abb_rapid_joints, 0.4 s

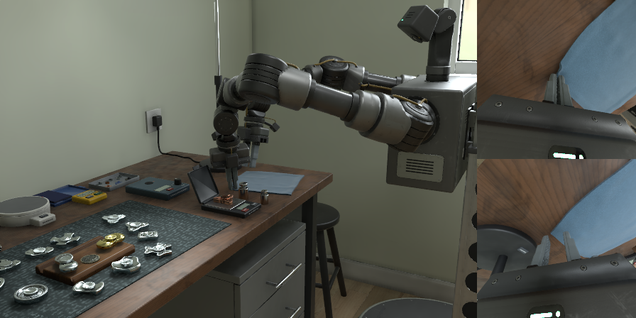R joints 105 -17 -109 46 -65 34 -91, 597 127 33, -1 29 -96, -95 30 10, 27. L joints 118 40 -125 98 -61 23 -78, 550 304 15, 2 -17 -98, -73 -68 10, 3. Torso joints 492. Camera -218 1529 482, 50 -82 -26, -86 -52 -2
T_ROB_R: MoveAbsJ [105.0,-16.7,-109.3,45.9,-65.3,34.1,-90.7], vmax, fine, tool0;
T_ROB_R: g_MoveTo 27.1;
T_ROB_L: MoveAbsJ [118.0,40.0,-125.3,98.2,-61.2,23.1,-78.3], vmax, fine, tool0;
T_ROB_L: g_MoveTo 3.1;
Set_torso [491.9];

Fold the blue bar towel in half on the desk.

T_ROB_R: MoveAbsJ [105.1,-17.1,-109.8,45.0,-65.3,34.9,-91.0], vmax, fine, tool0;
T_ROB_L: MoveAbsJ [117.8,40.0,-125.3,98.1,-61.0,23.0,-78.4], vmax, fine, tool0;
T_ROB_L: g_MoveTo 1.8;
